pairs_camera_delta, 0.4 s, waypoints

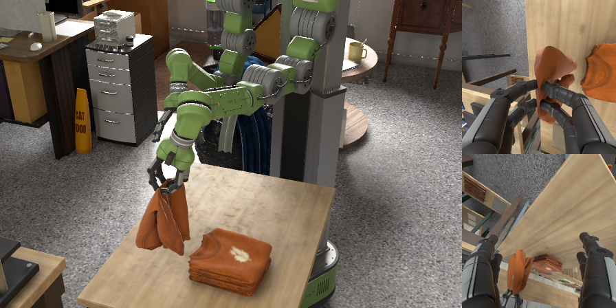R -171 -49 1796, 0 100 -5, 92 2 39, 126, tips 18 -74 147, 18 74 147, -18 74 147, -18 -74 147. L -176 81 1440, -36 74 57, 86 50 -10, 0, tips 18 8 145, 18 -8 145, -18 -8 146, -18 8 145. Base. Camera 1024, 1 -86 -50

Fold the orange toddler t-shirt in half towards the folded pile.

R: position x=+0 y=+0 z=+0 thumb thumb_x=+0 thumb_y=+0 thumb_z=+0 index index_x=+0 index_y=+0 index_z=+0 middle middle_x=+0 middle_y=+0 middle_z=+0 ring ring_x=+0 ring_y=+0 ring_z=+0 | L: position x=+14 y=+7 z=-3 rotation rx=+0.5 ry=-0.3 rz=+0.5 thumb thumb_x=+0 thumb_y=-22 thumb_z=-13 index index_x=+0 index_y=+31 index_z=-20 middle middle_x=+0 middle_y=+35 middle_z=-23 ring ring_x=+0 ring_y=-33 ring_z=-22 | base forward=+0 left=+0 turn_left=+0.0
